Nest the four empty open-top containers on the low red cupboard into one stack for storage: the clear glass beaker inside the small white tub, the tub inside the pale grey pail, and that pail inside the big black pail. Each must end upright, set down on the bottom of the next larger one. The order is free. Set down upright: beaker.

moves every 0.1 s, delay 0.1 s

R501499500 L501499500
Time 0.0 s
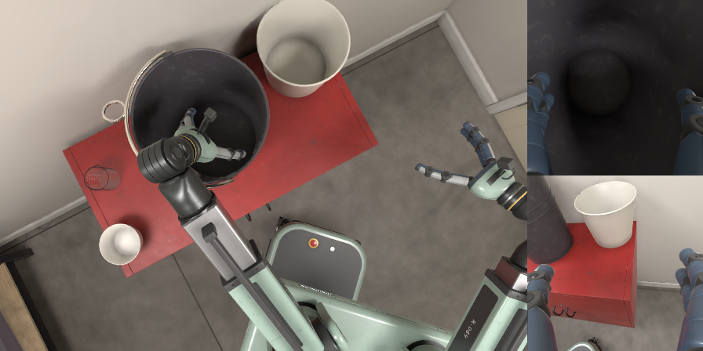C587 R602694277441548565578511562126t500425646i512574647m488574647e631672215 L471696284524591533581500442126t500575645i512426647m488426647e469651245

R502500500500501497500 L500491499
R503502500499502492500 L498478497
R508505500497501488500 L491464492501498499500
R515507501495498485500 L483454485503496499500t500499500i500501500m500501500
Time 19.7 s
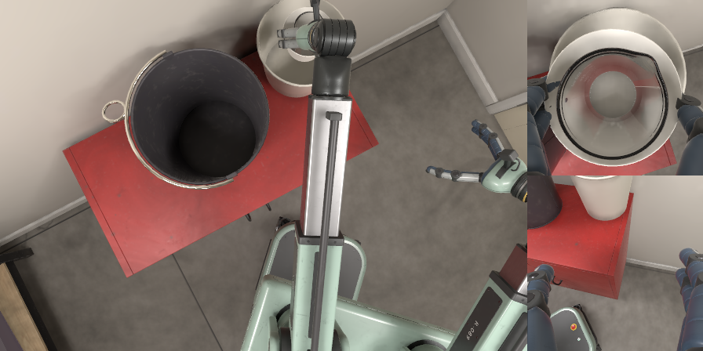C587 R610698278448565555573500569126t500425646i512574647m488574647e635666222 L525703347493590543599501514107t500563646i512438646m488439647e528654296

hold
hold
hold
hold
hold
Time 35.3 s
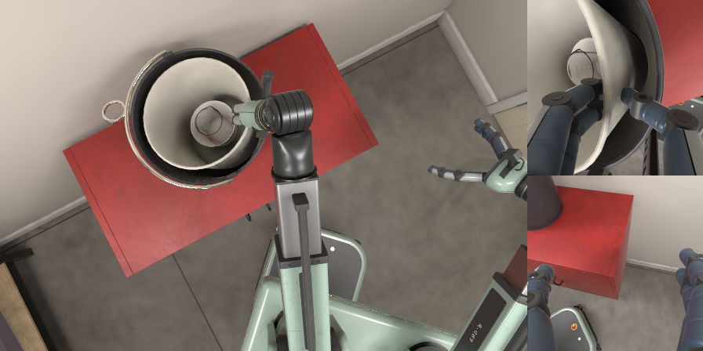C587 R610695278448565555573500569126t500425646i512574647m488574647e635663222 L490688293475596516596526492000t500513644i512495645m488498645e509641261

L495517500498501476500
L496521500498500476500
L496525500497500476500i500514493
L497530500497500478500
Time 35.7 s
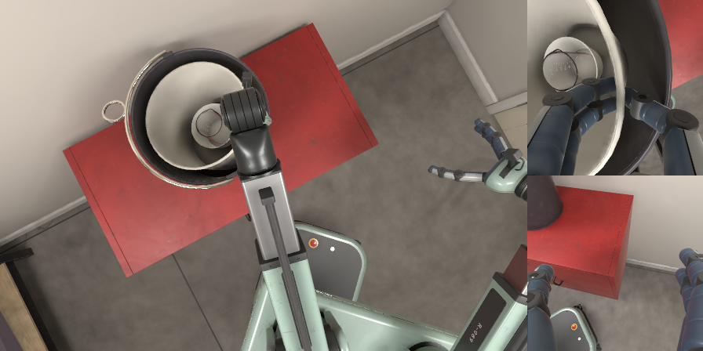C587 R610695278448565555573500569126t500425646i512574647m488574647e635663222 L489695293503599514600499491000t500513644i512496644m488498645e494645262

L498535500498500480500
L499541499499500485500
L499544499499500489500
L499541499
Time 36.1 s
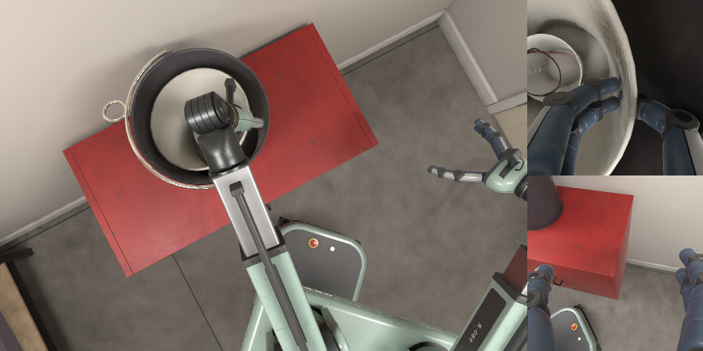C587 R610695278448565555573500569126t500425646i512574647m488574647e635663222 L488707293526596512596475492000t500513644i512497644m488498645e482656264

L500534500500500497500i500511495
L500528500500500499500
L500523500
L500521500500500501500
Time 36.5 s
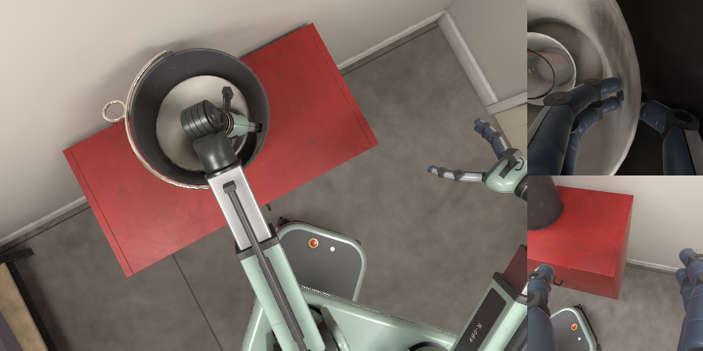C587 R610695278448565555573500569126t500425646i512574647m488574647e635663222 L488720293532594511595469492000t500514644i512497644m488498645e479668263

L500520499500500502500
L498519500
L497516500500500502500t500480489i500509495
L498510500500500502500
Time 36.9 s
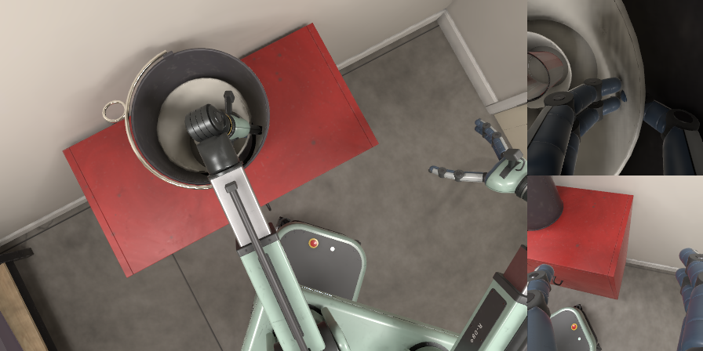C587 R610695278448565555573500569126t500425646i512574647m488574647e635663222 L488727293530595511595470492000t500515645i512498643m488499645e479674263

Lt500479489i500508496
hold
hold
L500500500500500498500t500484492i500506498m500510495
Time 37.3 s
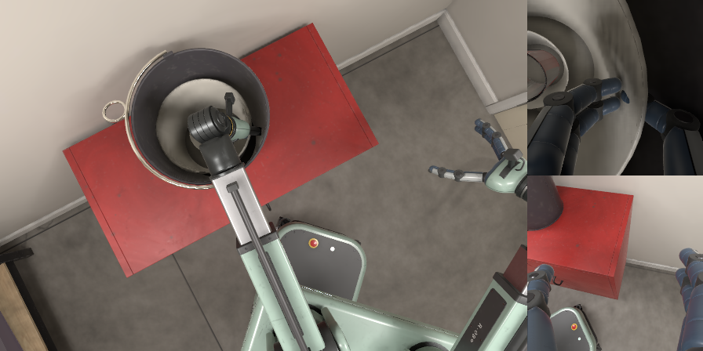C587 R610695278448565555573500569126t500425646i512574647m488574647e635663222 L487730293528595512596473492000t500515645i512498643m488499645e480676263

L499500500t500494498i500502500m500503499
Lt500501500i500499500m500499500
L498500500t500503500i500497500m500497500
hold
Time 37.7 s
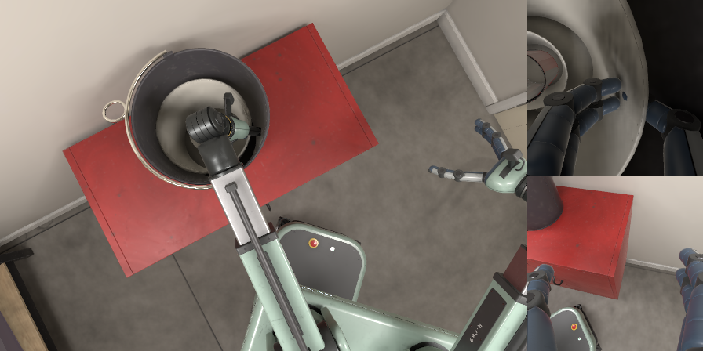C587 R610695278448565555573500569126t500425646i512574647m488574647e635663222 L487730293530595512595471492002t500517646i512498643m488498645e479676263

Lt500500499
L499499500
hold
hold
L500486500
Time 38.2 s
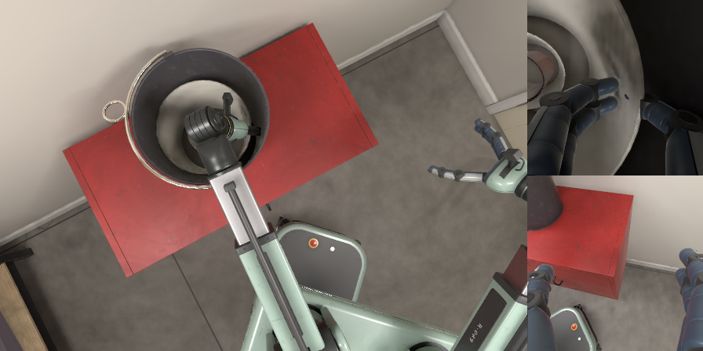C587 R610695278448565555573500569126t500425646i512574647m488574647e635663222 L486730293530595512595471492006t500519645i512495643m488496645e478676263

L500472500501499500500
L499455500504498500500t500498500
L498444500508497501500
L497435499515495503500i500498500m500498500
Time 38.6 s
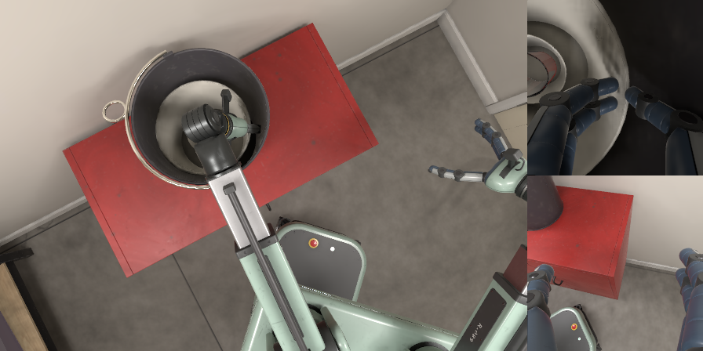C587 R610695278448565555573500569126t500425646i512574647m488574647e635663222 L486721293529594514596471492006t500518645i512495643m488496645e478670262

L497430500522493504500t500497500i500494502m500492501
L497430499527493506500i500493502m500491501
L496432500529493507500t500504500i500488502m500487501
L496432500530495508500t500517500i500478502m500479501
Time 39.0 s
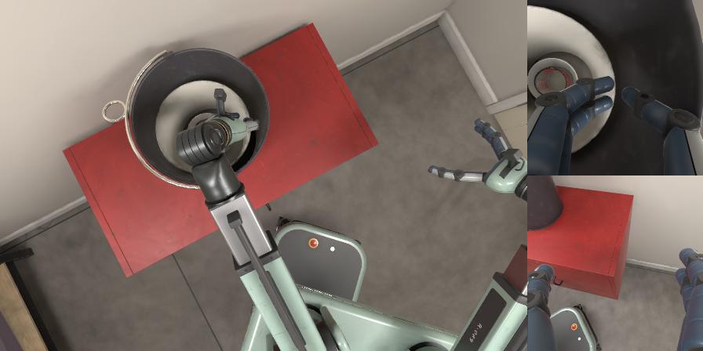C587 R610695278448565555573500569126t500425646i512574647m488574647e635663222 L484697293522589539598479493009t500515645i512490645m488489646e481654251

L495431501529497509500t500506500i500492501m500493501
L494433501526499509500t500512500i500486501m500486501
L493437502521501508500t500504500i500494500m500494500
L493447502516502507500t500516500i500482500m500483500
